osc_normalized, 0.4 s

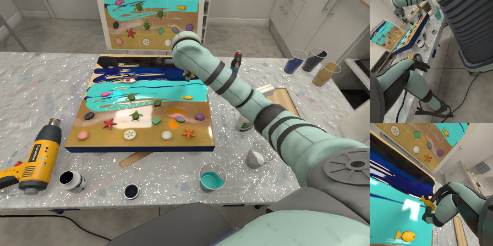R 561 -281 168, 3 -3 -100, 72 -69 4, 6, tips 14 25 90, 15 50 92, 5 36 57. L 271 518 101, -7 -3 -100, -41 91 0, 81, tips 13 16 100, 18 -95 101, 3 -95 102. Base. Head -25 50. Camera 118 -31 611, 49 -27 -83, -42 -91 5

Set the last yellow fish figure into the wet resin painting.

[0.034, 0.110, -0.078, 0.000, 0.000, 0.000, 0.92, 0.000, 0.000, 0.000, 0.000, 0.000, 0.000, 0.000, 0.000, 0.000, 0.000, 0.002, -0.001, 0.000, 0.000, 0.000, -1.00, 0.000, 0.000, 0.000, 0.000, 0.000, 0.000, 0.000, 0.000, 0.000, 0.000, 0.000, 0.000, 0.000, 0.000]
